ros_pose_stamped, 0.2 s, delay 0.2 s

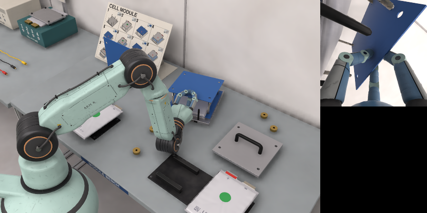R 401 -443 115, 95 -24 21, -20 5 98, 0, tips 0 -9 145, 5 5 146, -4 4 146. Base. Camera -670 -507 991, 74 13 -66, 16 -99 -2
pose: {position: {x: 0.4005, y: -0.4433, z: 0.1152}, orientation: {x: 0.496, y: 0.385, z: 0.476, w: 0.616}}
gripper: {position: 0.0000}
thumb: {thumb_x: 0.0000, thumb_y: -0.0089, thumb_z: 0.1454}
index: {index_x: 0.0053, index_y: 0.0045, index_z: 0.1455}
middle: {middle_x: -0.0045, middle_y: 0.0044, middle_z: 0.1457}
base: {forward: 0.0000, left: 0.0000, turn_left: 0.000}

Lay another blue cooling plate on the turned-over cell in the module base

pose: {position: {x: 0.3980, y: -0.4421, z: 0.1100}, orientation: {x: 0.501, y: 0.389, z: 0.472, w: 0.611}}
gripper: {position: 0.0257}
thumb: {thumb_x: 0.0000, thumb_y: 0.0132, thumb_z: 0.1316}
index: {index_x: -0.0216, index_y: -0.0125, index_z: 0.1222}
middle: {middle_x: 0.0215, middle_y: -0.0122, middle_z: 0.1219}
base: {forward: 0.0002, left: -0.0001, turn_left: 0.000}
